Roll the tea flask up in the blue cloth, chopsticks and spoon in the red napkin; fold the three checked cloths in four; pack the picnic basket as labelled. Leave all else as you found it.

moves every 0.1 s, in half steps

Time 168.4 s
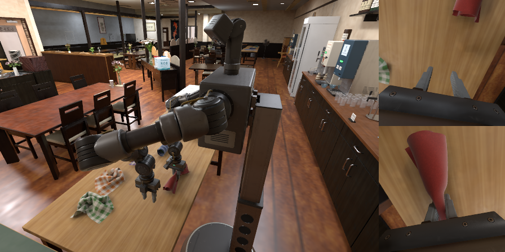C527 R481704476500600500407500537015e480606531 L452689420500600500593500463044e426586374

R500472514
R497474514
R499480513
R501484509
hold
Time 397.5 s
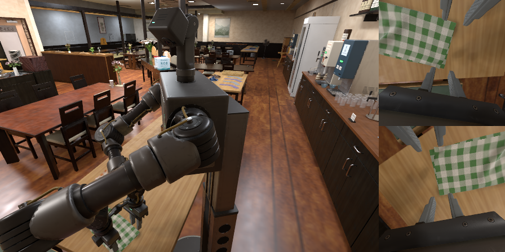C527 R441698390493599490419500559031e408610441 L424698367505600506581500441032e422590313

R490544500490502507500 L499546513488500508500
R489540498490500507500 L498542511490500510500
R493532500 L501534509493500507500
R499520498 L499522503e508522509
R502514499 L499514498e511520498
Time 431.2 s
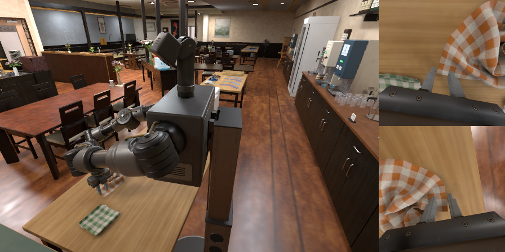C527 R360707488500600500412500547028e418609486 L380705447500600500553500585030e399610397

R507508510e504508502 L502510499
R507502517e502500513 L500508500
R507502514e500498514 L501508502
R504504509e500500510 L500508500
R502506503 L502508499
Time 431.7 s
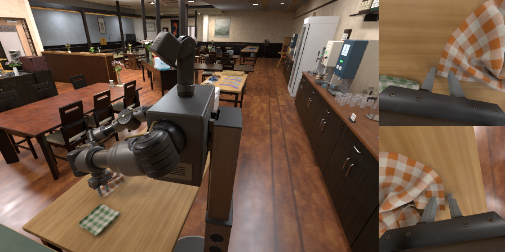C527 R362709491500600500412500547028e419610488 L380707447500600500553500585030e400611397

R502506499 L502510499
R502504499 L500510500
R501506502 L500510500
R501506502500500500496 L501510502500500500496
R503506501
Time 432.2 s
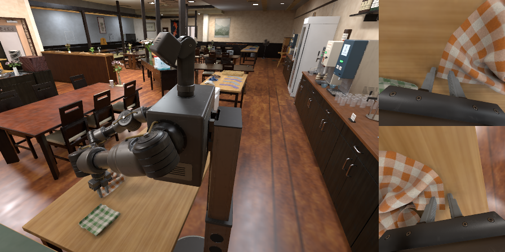C527 R362710491500600500412500547028e419611487 L380710447500600500553500585030e402613398

R504506499500500500492 L502504503500500500492
R503506498 L502504503
R502506499500500500496 L501504504500500500494
R504506499 L503504505
R504506499500500500495 L503504505500500500496
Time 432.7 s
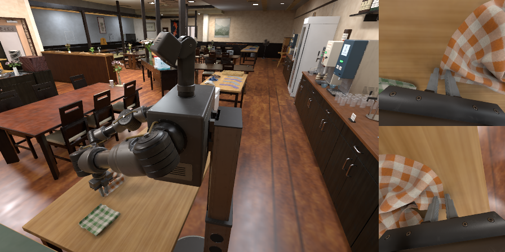C527 R363710491500600500412500547016e419611488 L381710448500600500553500585016e402613399

R506506498 L503506505
R505506497500500500497 L503506505500500500497
R505506497 L503506505
R505506497500500500496 L503506505500500500497
R506506498 L503506505
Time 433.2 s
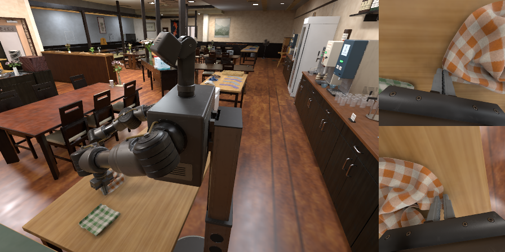C527 R364710490499600500412500548009e418609491 L381710449500600500553500585002e402613400

R506506498 L502504503500500500505
hold
hold
hold
R502506499499500498497 L501504502500500500497
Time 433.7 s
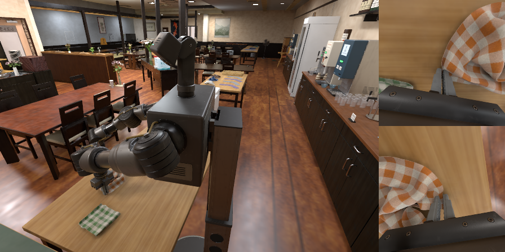C527 R364710490499600500412499548009e418609493 L382710450500600500553500585005e403613400

R503506501499500498497
hold
R503508501502500499497 L498504501500500500504
hold
R502508499500500500500
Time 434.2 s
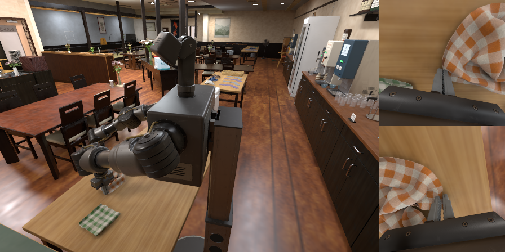C527 R364710490500600500412500548007e418609491 L382710450500600500553500585003e403613400

hold
R503508501 L500504500500500500495
hold
hold
hold
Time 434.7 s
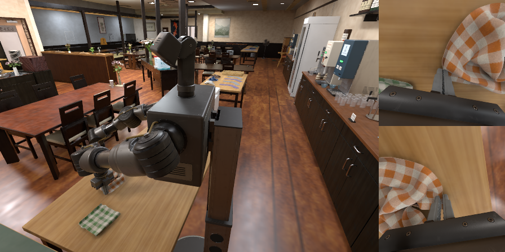C527 R364710490499600500412500548007e418609493 L382710450500600500553500585002e403613400

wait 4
R503506501
R503504501 L498502501
R503502501 L498500501
hold
R501500502
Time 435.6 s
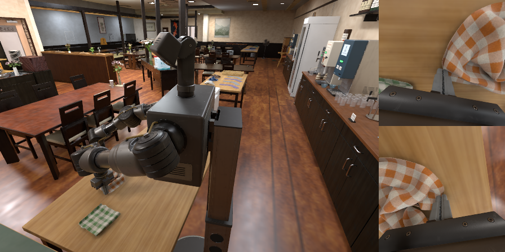C527 R364709490500600500412500548002e418608494 L382710450500600500553500585002e403613400

hold
R502500499
hold
hold
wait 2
R500496500 L500494500
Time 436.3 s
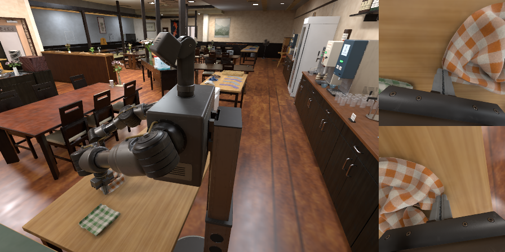C527 R364709490500600500412500548002e418608494 L382710450500600500553500585002e403613400

R500484500e501486494 L500482500e498480501
R500466500e500468493 L500466500e501462502
R502450499e499452498 L502452499e501452502
R503446501e499446506 L503446498e499450498
R501448502e499448506 L502448499e499450498
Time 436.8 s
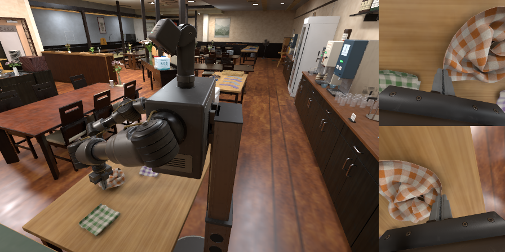C527 R365700490500600500412500548002e418599494 L382700450500600500553500585002e402604400

R500456500e501456494 L500456500e502454503
R500472500e500472490 L500474500e503470505
Re500490493 Le502488503
hold
hold
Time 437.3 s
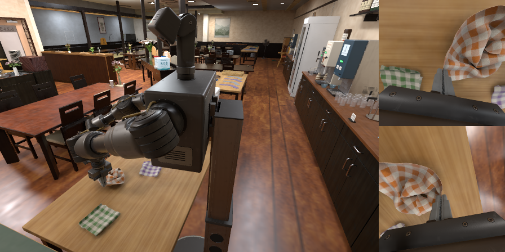C527 R365694490500600500412500548002e418593493 L382694450500600500553500585002e403597400

hold
hold
R501484497500494500500 L502486496500504500500
R502468496500486500500 L507470493500508500500
R504450495500476500500 L512452492500512500500
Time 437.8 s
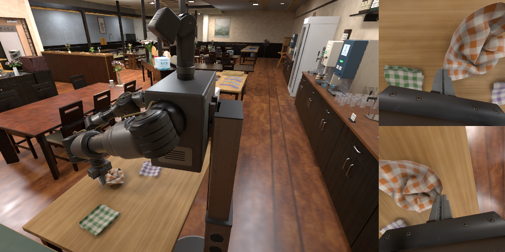C527 R364691489500600500410500544002e418590497 L382692449500600500556500583002e401596398

R507440493500470500500 L513440491499516498500
R509434492500466500500 L513434491499516498500e471458476
R510434493500466500500 L514432488499518498500e469444480
R509432492499466498500 L515432487499518498500e470432481
R506432491499466498500 L515432487500516500500e473426485
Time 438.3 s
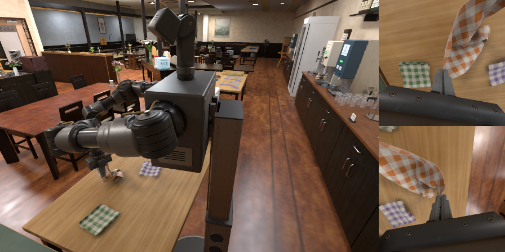C527 R367673487500600500401500513002e416575508 L386673447500600500568500573002e393584391

R507434493497466499500e499440520 L516434484503516501500e473428477
R509438492493468497500e500444522 L518436480504516502500e476440465
R509444492488470496500e504454524 L519442478508514504500e479458454
R510448493485472496500 L519446478512514507500e479456451
R507448493483472497500 L516448482513514508500e482446456
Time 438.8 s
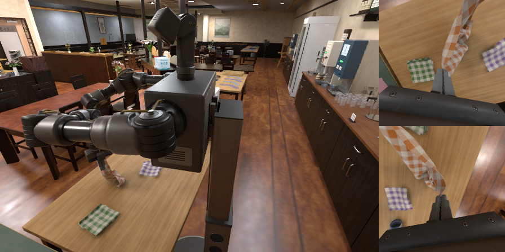C527 R369658486503600492401501485002e417562515 L390658442495600507577499563001e387569382

R507450493485472496500 L519450482513514508500e485454457
R507446493482470495500 L521446481514514510500e487460453
R510444493482470495500 L521444478514514510500
R512444492485472496500 L521446478513514508500
R512446492485472496500 L520452479513512508500
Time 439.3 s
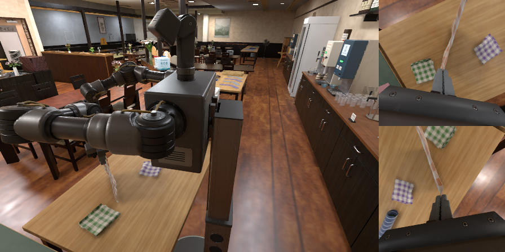C527 R371644484510597479408501460002e418553519 L396644437488597520585499553001e384559370

R508456494488478496500 L518460483510510508500
R505468497491484497500 L515470490508508504500
R502484499493490497500 L508482494
R501494502 L503494498500502500500
R501500502500500500500
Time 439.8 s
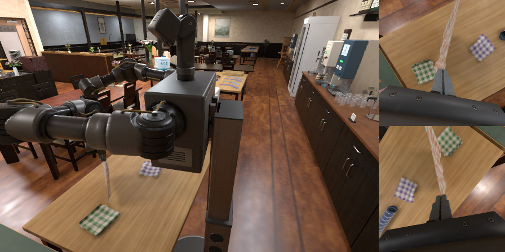C527 R372638483515595474413500450002e419549519 L398639435486596525587500549001e384555365

hold
hold
R500500500
hold
B497500499
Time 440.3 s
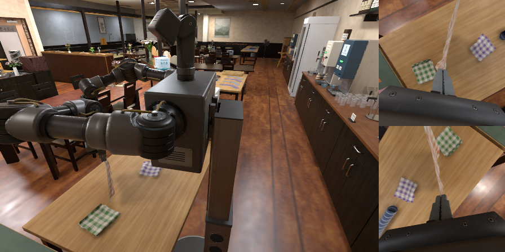C527 R372638483514596474413500451002e419549519 L398639435486596525587500549001e384555365

B486500497
B470500495
L511496498 B457500493
B449500491
B448501490
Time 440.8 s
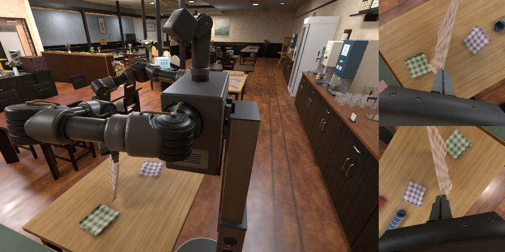C527 R392639482514596474412500453002e438549518 L417639433487596525588499547001e399555364

B452500491
B464500495
B480500497
hold
hold
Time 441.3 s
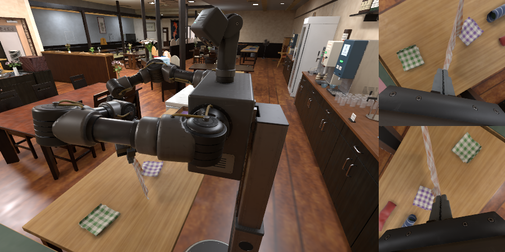C527 R406639481513596474411500454002e455549515 L431639431487596526589500546001e414555362

hold
hold
hold
hold
hold
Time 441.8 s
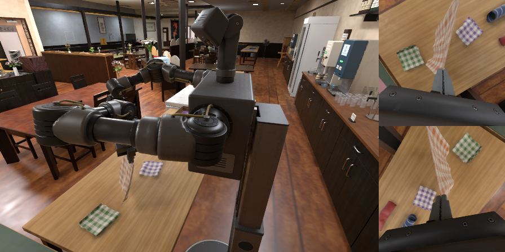C527 R408638480513596474411500454002e455549515 L432638431487596526589500546001e414555362

hold
hold
hold
R506496498
hold
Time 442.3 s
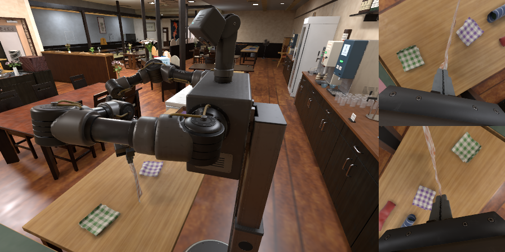C527 R407638481513596474411500454002e455549515 L431639431487596526589500546001e414555362

hold
hold
hold
hold
hold
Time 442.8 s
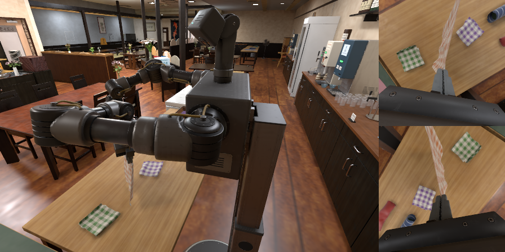C527 R406639481514596474411500454002e455549515 L431639431487596525589500546001e414555362

hold
hold
hold
hold
L500500500
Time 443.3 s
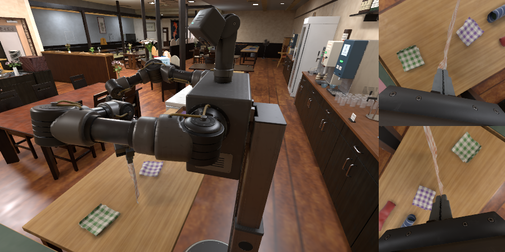C527 R406639481513596474411500454002e455549515 L431639431487596526589500546001e414555362

hold
hold
hold
hold
hold
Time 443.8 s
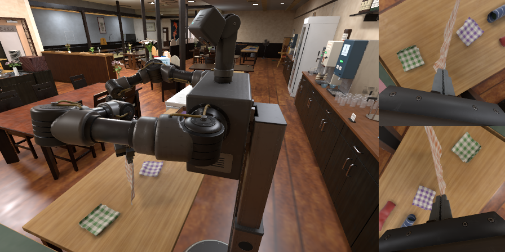C527 R407638481513596474411500454002e455549515 L431639431487596526589500546001e414555362

hold
hold
hold
hold
hold
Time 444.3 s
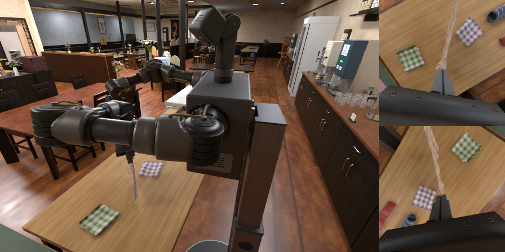C527 R407638481513596474411500454002e455549515 L431639431487596526589500546001e414555362

hold
hold
hold
hold
hold
hold
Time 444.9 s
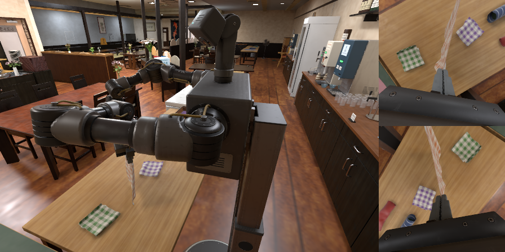C527 R407638481513596474411500454002e455549515 L431639431487596526589500546001e414555362

R497500488503500501500 L500500486497500499500
R496500473504500502500 L498500472496500498500
R494502456508498504500 L498500455492498496500
R492502445512498507500 L497500442489498495500
R488502440512498507500 L498502436488498493500
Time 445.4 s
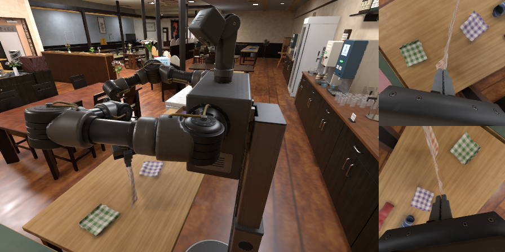C527 R405639473511597479412500453002e453549509 L430639423489597521588500547001e413554357

R487502441512498507500 L497502435488498493500e500476461
R488502440512498507500 L498502436488498493500e503464469
R488502440512498507500 L499502438488498493500e503470469
R488502440512498507500 L501502437487498495500
R490504442512498507500 L502502438488498493500
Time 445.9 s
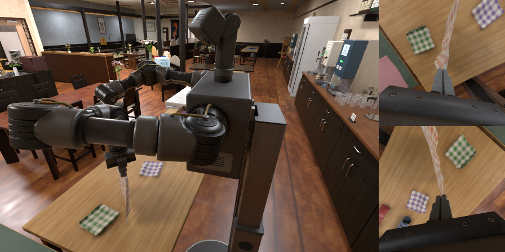C527 R403640457506599489412500452002e449549495 L430640407494599511588500548001e413549347

R489500452509498506500 L498502448491498497500
R489500466508498504500 L497502461493498497500
R493502486 L498502479
R497504499 L501504494496500498500
R501508509 L505508504
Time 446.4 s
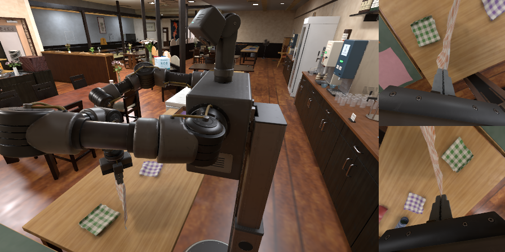C527 R401640448504600494413500450002e447549485 L430640399496600506587500550001e414549342

R508512512501500502500 L509512506
R513516513504500502500 L514516507496500498500
R516518513505500504500 L518520509
R518520516 L522520511496502498500
R522520519504500502500 L525520512
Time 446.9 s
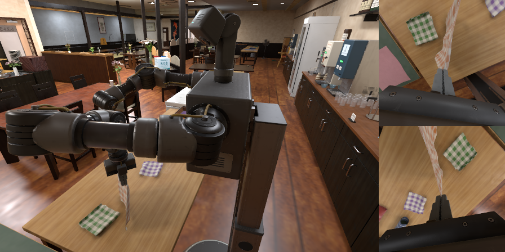C527 R404645451502600496413499450002e447551490 L433645401498600504587500549001e413552347

R527518523 L530518516497500499500
R532516522 L533518516
R532516522 L534518518
R531516520 L534518518
R533518521 L537520519
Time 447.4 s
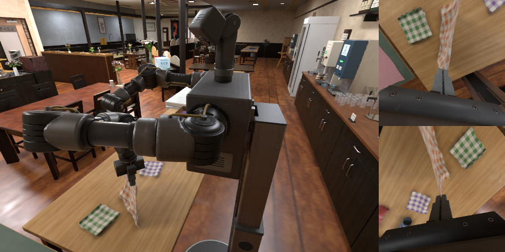C527 R412649455501600497413499450002e449553498 L440649405498600503587500549001e413556356

R537522523 L539522522
R540524526 L543524524
R542526530e511508538 L546526525
R542524530 L546526525e511522555
R542524530 L546524525e514506563
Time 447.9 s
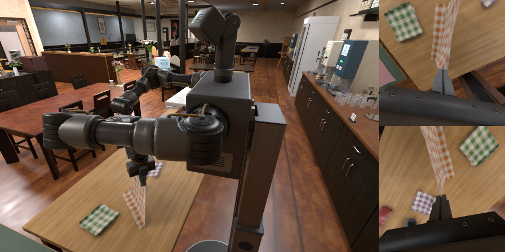C527 R422655461501600497413499450002e451556507 L450655411498600503587500549001e414562368

R545526530 L548528525e516502569
R547534531 L551534526e520516569
R547538531 L552536527
R549544530 L554542526
R552546530 L554546526
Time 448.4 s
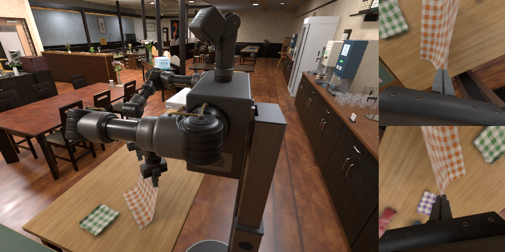C527 R433664467501600497413499450002e455562516 L462664418498600503587501549001e419568385

R549542532 L551546526
R546544529 L547546523
R538546525 L542548520e527560530
R531550520 L533550516e524560518
R520550515 L524550510e518554509
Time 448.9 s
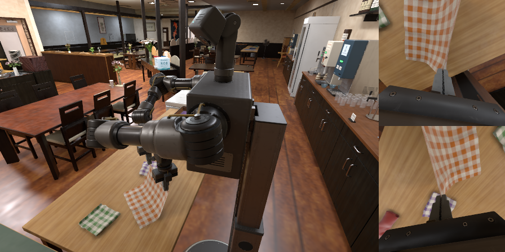C527 R443674473501600496413499450002e459570523 L472675423498600503587500549001e426582394

R506542508 L508542502
R493532500 L494532495
R477518491 L479516487
R467508484 L470506481
R467502484 L469502480
